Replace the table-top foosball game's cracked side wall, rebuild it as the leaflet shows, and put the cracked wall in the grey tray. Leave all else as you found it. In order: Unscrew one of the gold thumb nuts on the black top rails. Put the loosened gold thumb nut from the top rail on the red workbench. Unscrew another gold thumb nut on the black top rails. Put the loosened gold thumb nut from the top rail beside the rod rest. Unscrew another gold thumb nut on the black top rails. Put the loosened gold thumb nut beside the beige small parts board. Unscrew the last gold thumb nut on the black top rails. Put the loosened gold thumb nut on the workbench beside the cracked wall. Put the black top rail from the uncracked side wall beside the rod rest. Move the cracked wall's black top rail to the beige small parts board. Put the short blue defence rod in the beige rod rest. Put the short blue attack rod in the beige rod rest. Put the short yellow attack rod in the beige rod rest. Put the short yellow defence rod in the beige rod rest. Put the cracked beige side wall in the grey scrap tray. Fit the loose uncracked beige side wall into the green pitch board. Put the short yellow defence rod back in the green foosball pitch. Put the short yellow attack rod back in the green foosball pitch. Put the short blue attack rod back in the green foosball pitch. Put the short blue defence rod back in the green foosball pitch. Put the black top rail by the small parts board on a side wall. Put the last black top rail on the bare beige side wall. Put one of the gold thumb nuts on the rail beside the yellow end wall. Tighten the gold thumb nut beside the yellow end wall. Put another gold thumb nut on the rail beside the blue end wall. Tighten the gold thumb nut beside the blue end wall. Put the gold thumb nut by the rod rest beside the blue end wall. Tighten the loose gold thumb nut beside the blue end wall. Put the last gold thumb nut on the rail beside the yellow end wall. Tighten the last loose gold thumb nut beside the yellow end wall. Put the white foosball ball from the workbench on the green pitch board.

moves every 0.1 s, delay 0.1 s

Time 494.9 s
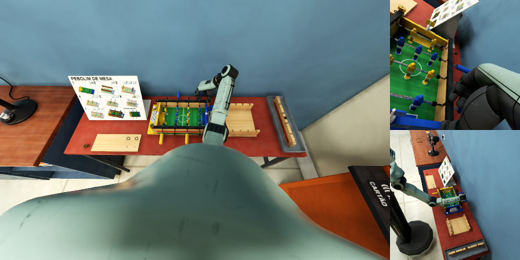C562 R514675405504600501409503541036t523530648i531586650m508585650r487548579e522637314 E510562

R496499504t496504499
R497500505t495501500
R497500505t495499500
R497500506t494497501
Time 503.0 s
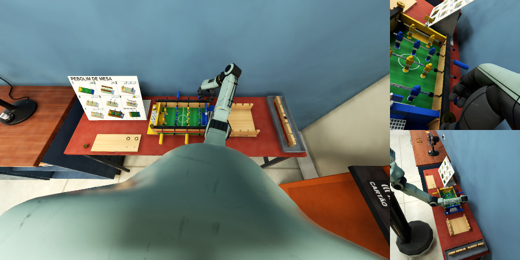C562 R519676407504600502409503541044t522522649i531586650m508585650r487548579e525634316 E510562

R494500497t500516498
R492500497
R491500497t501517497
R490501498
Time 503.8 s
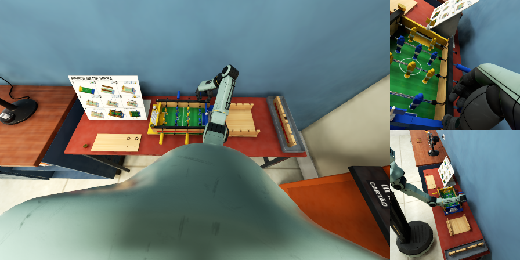C562 R515676405504600502409503541027t523540646i531586650m508585650r487548579e523637314 E510562

R496500501t495498500
R495500502t497492501
R495500503t499488502
R496500503t500488502
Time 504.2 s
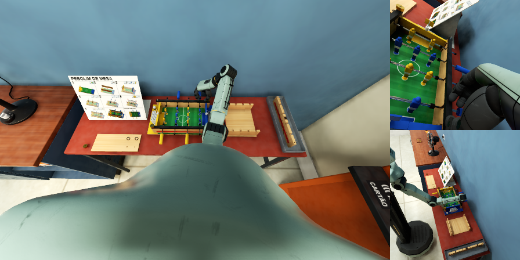C562 R513676406504600502409503541030t519536647i531586650m508585650r487548579e522637314 E510562

R497500504t500489502
R498501504t500490502
R499501505t499491502
R501501506t498492501
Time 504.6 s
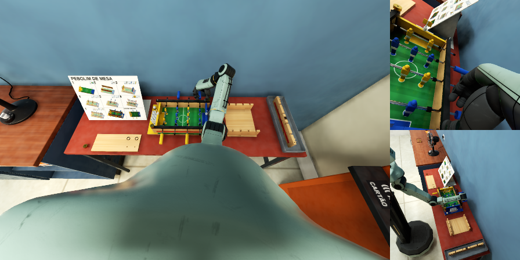C562 R511676408504600501409503541039t522527649i531586650m508585650r487548579e521635316 E510562

R502500506
R503501506t495494500
R504501506t494495500
R505500505t493495500
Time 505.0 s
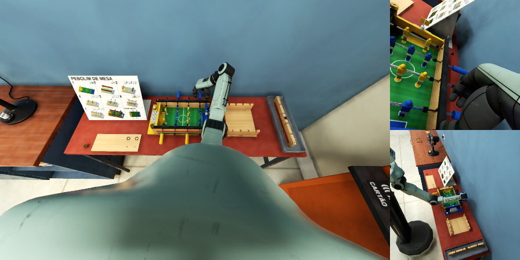C562 R511676410504600501409503541039t523527649i531586650m508585650r487548579e522633318 E510562

R506500505t492494500
R507501506t492493500
R508501505t493493501
R508501503t495492501
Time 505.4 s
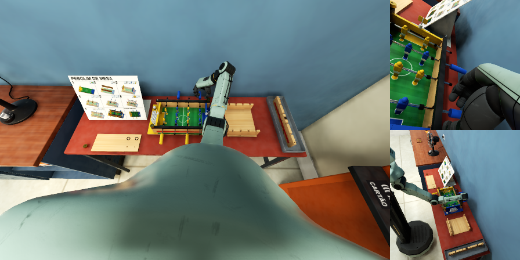C562 R512676412504600502409503541038t517529648i531586650m508585650r487548579e522631319 E510562

R508501501
R507501500t500492501
R507501499t502492501
R508500499t504493501
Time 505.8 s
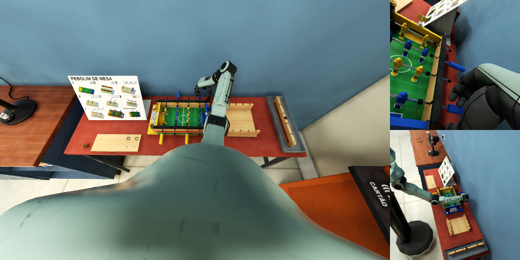C562 R515676413504600502409503541040t513526649i531586650m508585650r487548579e524630320 E510562

R507500498t505494500
R506501496t506495500
R505501495t505497500
R504500496t506498500
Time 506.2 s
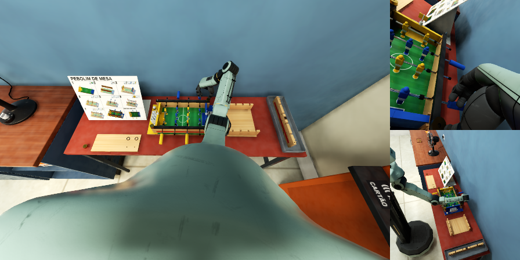C562 R517676412504600502409503541043t515523649i531586650m508585650r487548579e524630320 E510562

Rt507499501
Rt508500501
Rt509501501
Rt509502500
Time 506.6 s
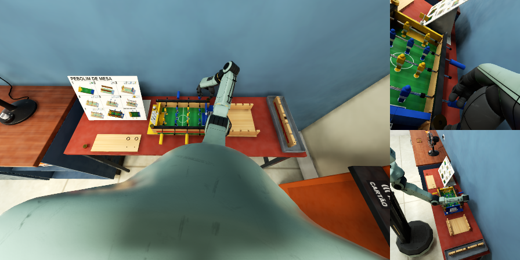C562 R517676412504600502409503541044t516523649i531586650m508585650r487548579e525630320 E510562

Rt510503500
R500501496t510504500
R501500494t510504500
R502500492t511504500
R501500491t512504500
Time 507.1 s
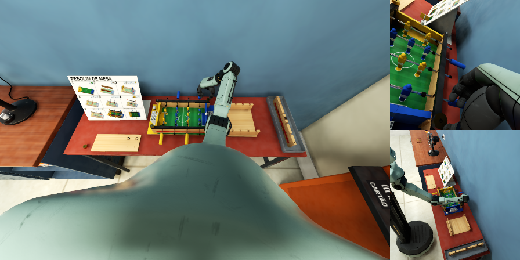C563 R518676411504600502409503541042t517524649i531586650m508585650r487548579e525631319 E510562

R499500490t512505500
R498501490t512506499
R496501492t511509499
R497501494t507511498
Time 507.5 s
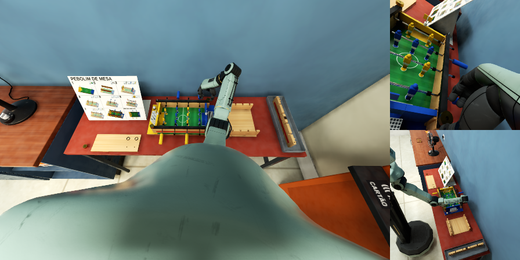C562 R519676408504600502409503541045t525521649i531586650m508585650r487548579e525633317 E510562

R504501495t503512498
R511502495t497505499i500499500m500498500
R509501496t493499500i500495500m500495500
Rt492495501i500492500m500492500
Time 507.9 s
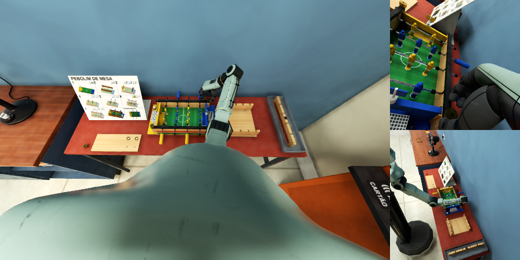C562 R522676406504600502409503541037t525528648i531584650m508583650r487548579e526634315 E510562

R500500499500501500500i500490500m500490500
Ri500496500m500495500
Rt499499500i500495500m500495500
R500500500500503500500t500504500i500499500m500499500
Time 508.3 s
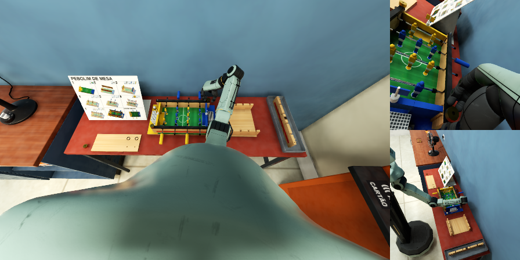C562 R522676406504600502409503542032t520524649i531576650m508575650r487548579e527635315 E510562

R500500500500517500500t500509499i499497500m500497499r500500499
R500500500499531500500t500505500i500498500m500499500r500500501
R499500499500537500500t500506500
R499500499500539499500t500505500m501500500r500500501
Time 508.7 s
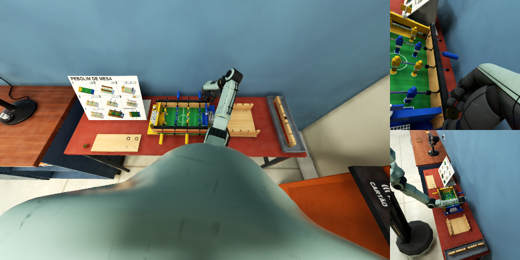C562 R523676406504600500427503568024t520530649i530573650m508573650r487548579e524640309 E510562

R500500499500539499500t500506500
R500500500501537500500t500506500m500499499
R499500500501536500500t500505499i500498499m499495498r500500499
R499500499500536499500t501509497i499495498m499492497r500500496
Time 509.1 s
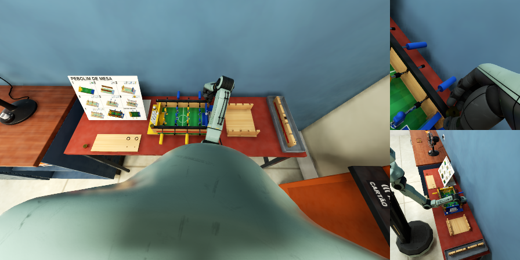C562 R525676405503600497484503599019t519535649i531572650m508575650r487548580e515652296 E510562

R499500499500536499500t502513496i499493498m499489496
R499500500500535499500r500500496
R500500499500535499500r500500497
R499500499499536499500t501512497r500500497
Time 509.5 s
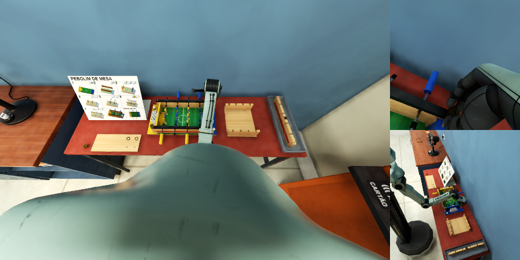C562 R526676404501600497537503593016t520537648i531571649m508575650r487548575e508654294 E510562

R499500499499537499500r500500497
R499500499499537499500t500511497r500501497
R498500498499538499500
R498501498499540499500r500501497
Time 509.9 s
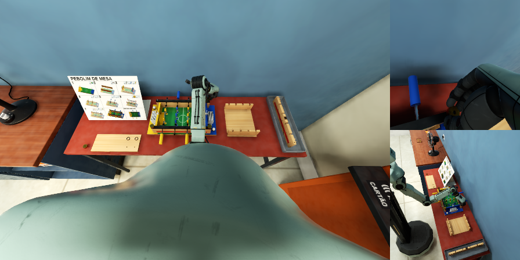C562 R526676402499600497581503558016t520538648i531571650m508575651r487549571e502650300 E510562

R498501499499540499500
R498501498499540500500m500488495r500501497
R498500498498539500500t500509497m500490496
R497500498498526500500t500504499i499498499m500496498r500501500
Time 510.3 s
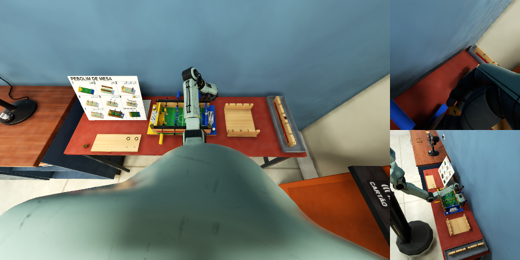C562 R525676401497600498600503501016t521538648i531571650m509575651r487550568e498640313 E510562

Rt499500500i499500500m499500500r500499502
Rt500499500i500501500m499500500
Rm499500500
Rt500498500i500500499m500500499
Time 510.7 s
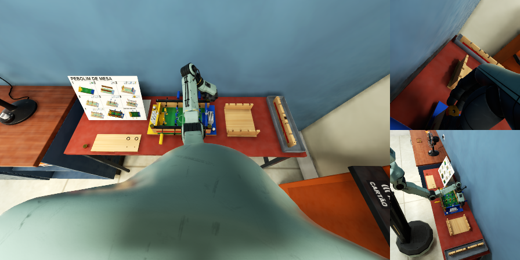C562 R525676400497600498600502493020t521537648i531575650m508577651r487549570e498638316 E510562

Rt500497500i500500499m500501499
R498501499t500494500i499506499m500506499r500500502
Rt499491501i499511500m500509499r500499505
Ri499512500m501509499r500499507
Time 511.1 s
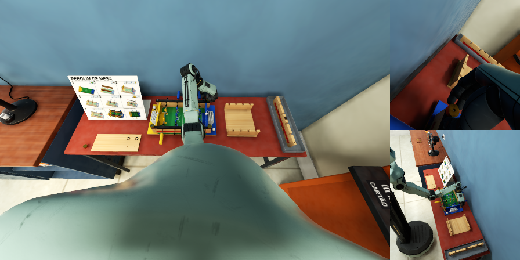C562 R525676400497600497600503493032t520531648i531581649m508583650r487549572e498638315 E510562

R500500500t499496500i500507500m501503499r500499506
R500500500500494500500i500501500m500499500r500500504
R501500500500478500500r500500503
R501500499500465500500i500498500
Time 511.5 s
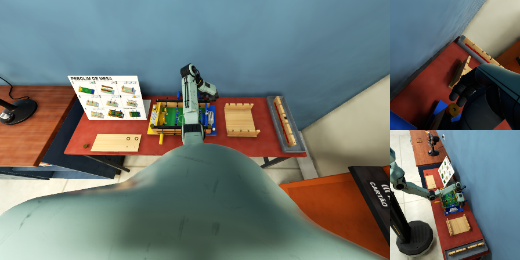C562 R525677400498600496600503508040t520527648i531587650m508586650r487548579e498641311 E510562

R501500498500461500500
R501500499500461500500
R501501500500461500500
R501501500501462501500
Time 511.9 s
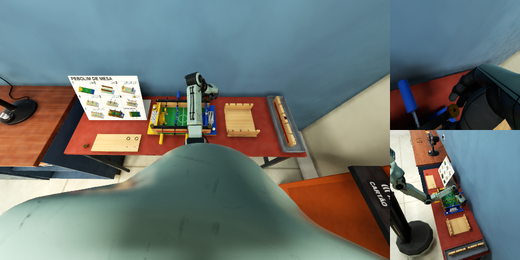C562 R526676402500600495582503557039t520527648i531586650m508585650r487548580e501649302 E510562

R501500500501463501500
R501499499501464501500
R501500499500464501500
R501500500500465501500
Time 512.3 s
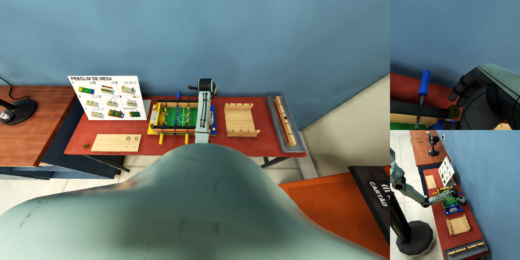C562 R526677404502600495533504594039t520527648i531586649m508585650r487548580e509654294 E510562

R501500500501465501500
R501500500501464501500
R502500500500463501500
R502500501500463501500
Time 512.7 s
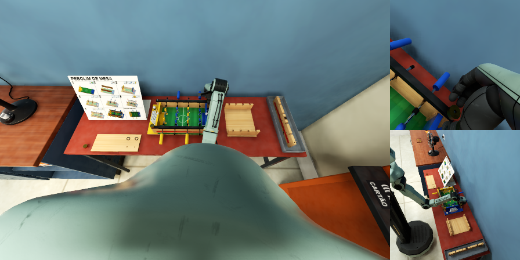C562 R525677405504600498479503598039t520527648i531586649m508585650r487548580e516651297 E510562

R501500500500462501500
R500500500500461501500
R501499501499460501500
R501499501499460501500
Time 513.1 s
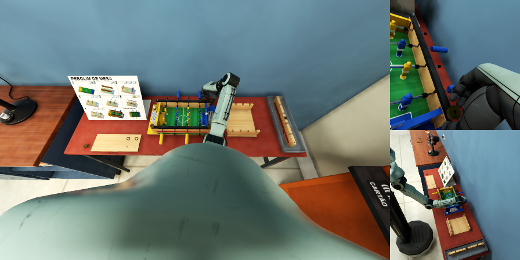C562 R523677406505600500428503569040t520527648i530586650m508585650r487548580e523643307 E510562

R501499500499463501500i500499500
R500500498499466501500i501497500
R499500495499468501500i502498500m500499500
R498500493498473501500t500504500i503494500m500495500
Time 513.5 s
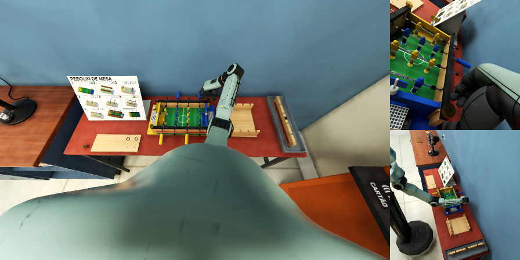C563 R522677406504600503403503525041t520527648i528589650m508585650r487548580e528628320 E510562

R499499494498478500500t500507500i503492500m500492500
R499499494498479500500t500510500i503490500m500490500
R500500494498480500500t500509500i503488499m500495500
R501500494498480500500t500502500i503492500m500495500
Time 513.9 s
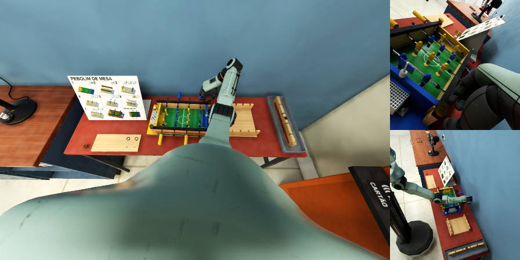C563 R521677405503600503400503498024t520535648i530580650m508576650r487548580e529619326 E510562

R500500498500486500500t500502500i500495500
Rt500499500i500501500m501500500
R500500500499504500500t501505499i499498499m500499499r500500499
R501500500499513499500t501510497i499496498m500496498r500500496
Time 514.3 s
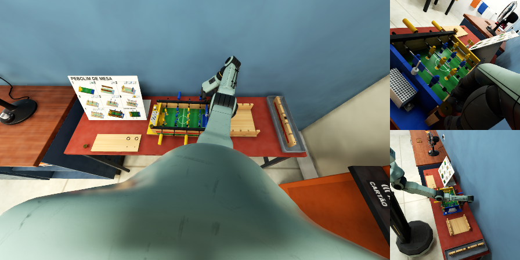C562 R521677405502600503401502485018t520538648i531575650m508574650r487548580e529611332 E510562

R501500499500517500500t501514496i499493498m499493497
R500500499500518500500t501511497m500495498r500500496
R499500499500519500500t503510497m500497499r500500497
R499500498500520500500r500500497
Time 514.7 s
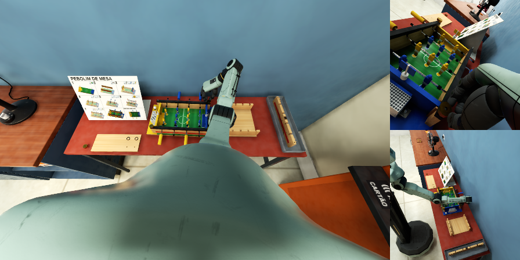C562 R522677406503600502401503512005t517545646i530571648m508568647r487548575e528623324 E510562

R499500498500525500500t504508498i500496499m500498500r500501497
R499500497500531500500r500501497
R498500497500534500500r500501497
R497500497500537500500t505505499i499497500m500499500r500501497
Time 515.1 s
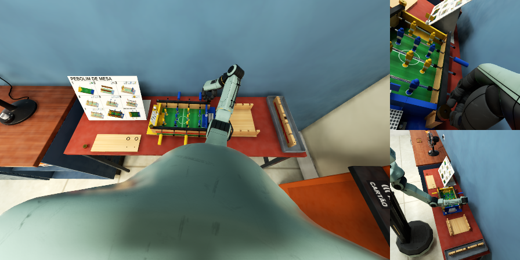C562 R523677406504600501412503547000t517551645i530568648m508566647r487549571e527634316 E510562

R498501497500539500500t504500501i500499501m500501501r500501497
R497501497500540500500t505488504i501505502m500506502r500499510
R496501496500540500500t506485505m500506502
R495501496501538500500t508484505
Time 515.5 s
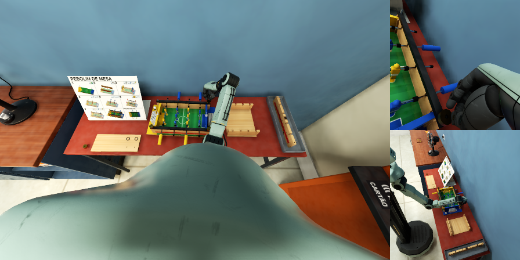C562 R525676406504600498460503592003t510548645i531570649m508571649r487548577e518648300 E510562

R495501496500537500500t510485505
R494502495500537500500t511485505
R493503495500537500500t514484505
R491503495499537500500t519483505
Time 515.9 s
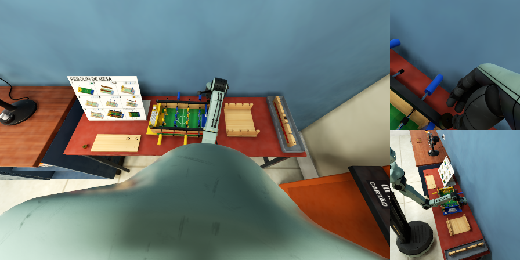C562 R527676405503600497515502599007t506546646i531572650m508572649r487549580e511653294 E510562

R489504496499536500500t522483505
R488506498500536500500t525483505
R490509501499537500500t525490503
R496512502499538500500t520492501
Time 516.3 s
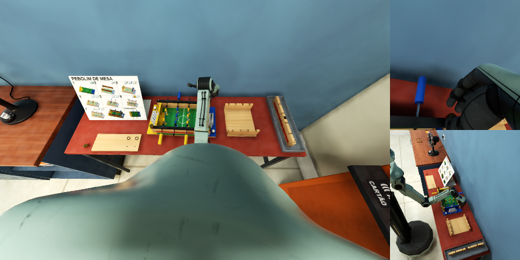C562 R527676403500600495564504576023t527530650i531572650m508573650r487549580e505652297 E510562

R501503502500539500500t498505499m500499500
R501502499500541500500t494510499
R500502500500540499500t491512499
R499501500499526498500t493509498m500496499
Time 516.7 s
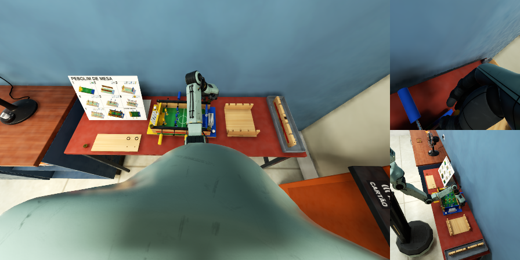C562 R526677401497600497596504527018t524537650i531572650m508576651r487549580e500645307 E510562

Rt496505499
R498500498t497501499m500494498
Rt499499500m499493498
hold
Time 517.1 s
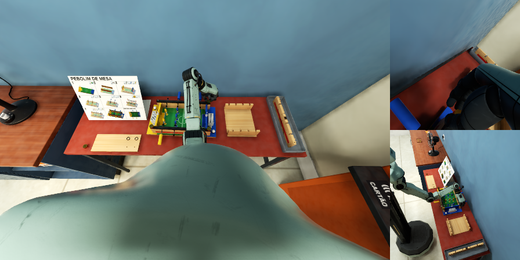C562 R526676401498600496598502519014t520541648i531572650m509576651r487549580e499644309 E510562

Rm499492497
R498501499500501500500m499491497
R498501499500511501500m499490497
R497501499500524501500t500498500i500502500m499491497
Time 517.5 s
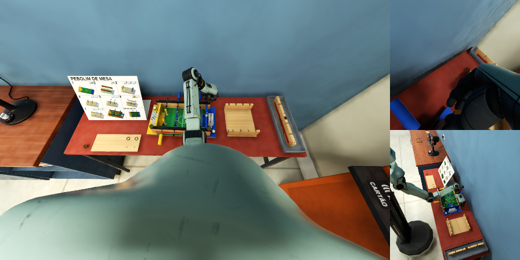C562 R526676401498600497599503512014t520540648i531572650m508576651r487549580e499642311 E510562

R497501499499522500500t500495500i500505500m499494496
R496501498499510500500t500491500i500508500m499498496
Rt500489500i500510500m499502496
Rt500491500i500509500m499503497
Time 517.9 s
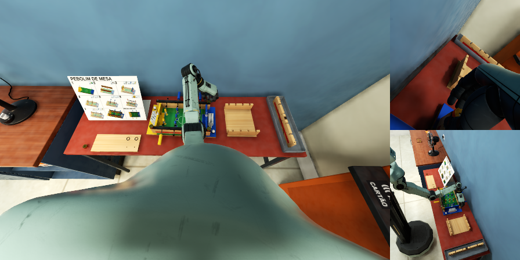C562 R525677400497600497600502493029t519532648i531580650m508581650r487549580e498638315 E510562

R498500499m499502497
Rm500501498
Rm500500499
Rm500500501
Rt500498500
Rm500499501
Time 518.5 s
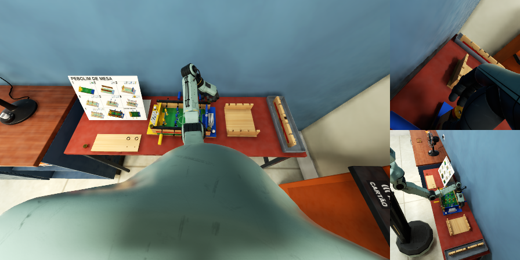C562 R525677400497600497600503493040t519526648i531585650m508585649r487549580e498638315 E510562

Rt500499500m500499501
hold
Rt500501500
R500494500
R500486500m501500500
R500484499
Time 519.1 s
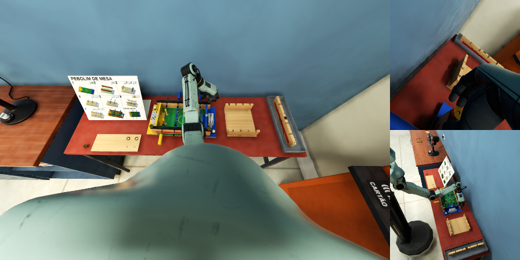C562 R525675400497600497600503493039t519527648i531585650m508585649r487549580e498638315 E510562

R500488499t500499500i500501500m500502500
R500494500500492500500t500498500i500502500
R500498500500480500500
R501500498500476500500
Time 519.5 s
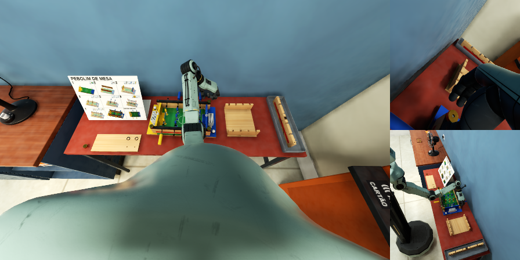C562 R525671400497600496600503507042t519526648i531587650m508587650r487549580e498640313 E510562

R501499498500477500500
R501499499500479500500
R500500499500481500500
R500500500500482500500
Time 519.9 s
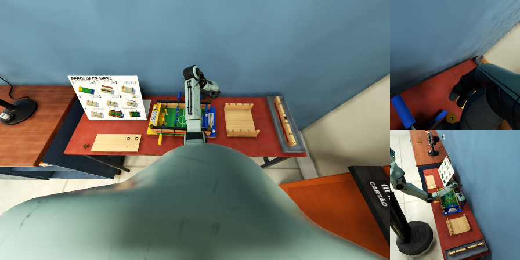C562 R526670400499600495592503539043t519525648i531587650m508587650r487549580e500646306 E510562

R501500500501482500500
R501500499501482500500
R501499499500482501500
R500500499500482501500
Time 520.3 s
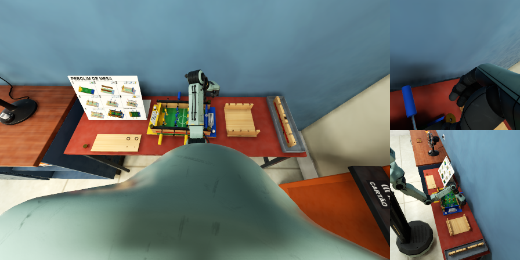C562 R527670401500600495577503563043t519525648i531587650m508587650r487549580e503650301 E510562

R501500499500482500500
R500500499500482500500
R500499499501483501500
R500500499501483501500
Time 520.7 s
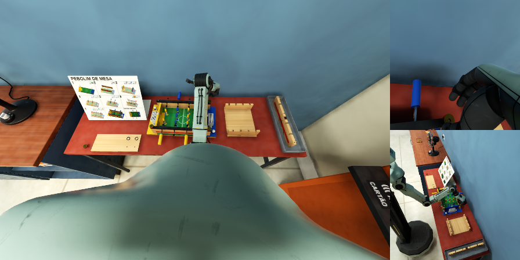C562 R527670402501600495560503580043t519525648i531587650m508587650r487549580e505652298 E510562

R501500499500482500500
R501499499500482500500
R501499500500482501500
R501499499500482501500
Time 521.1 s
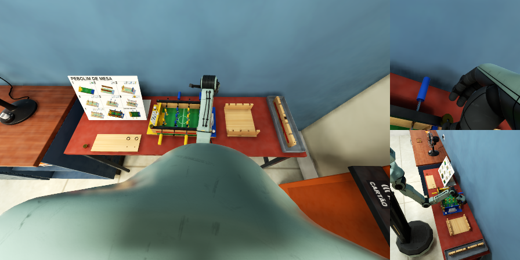C562 R527670402502600496532503595043t519525648i531587650m508587650r487549580e509653295 E510562

R501499499500482500500
R501500499500482500500
R501500500500482501500
R501499500500482501500
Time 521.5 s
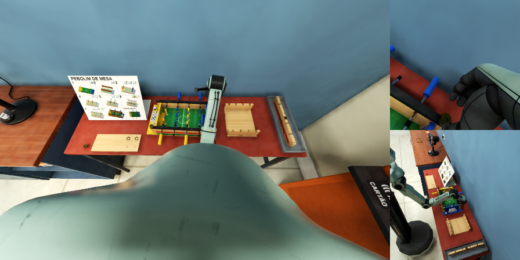C562 R527670403503600497504503600043t519525648i531587650m508587650r487549580e513652295 E510562

R501499499500482500500
R500500499500482500500
R500499499500482501500
R500499499500483501500
